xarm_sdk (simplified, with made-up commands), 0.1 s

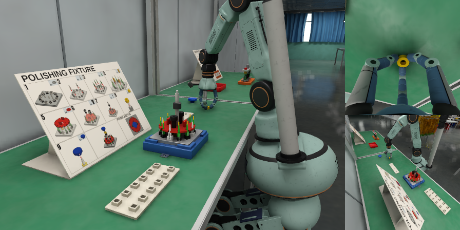R 279 -211 15, 0 0 -100, 3 -100 0, 24, tips 0 -19 147, 18 10 147, -18 10 147. Base. Camera -66 1028 347, 38 -88 -29, -92 -40 0
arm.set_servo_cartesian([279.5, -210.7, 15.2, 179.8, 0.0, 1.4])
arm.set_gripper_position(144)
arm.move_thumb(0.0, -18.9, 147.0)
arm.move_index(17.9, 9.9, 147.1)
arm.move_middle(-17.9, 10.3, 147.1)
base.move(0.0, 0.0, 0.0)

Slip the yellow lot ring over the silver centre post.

arm.set_servo_cartesian([279.2, -210.2, 21.7, 179.8, 0.0, 1.4])
arm.set_gripper_position(54)
arm.move_thumb(0.0, -16.5, 145.5)
arm.move_index(14.0, 7.9, 145.1)
arm.move_middle(-14.0, 8.3, 145.1)
base.move(-0.1, 0.2, 0.0)
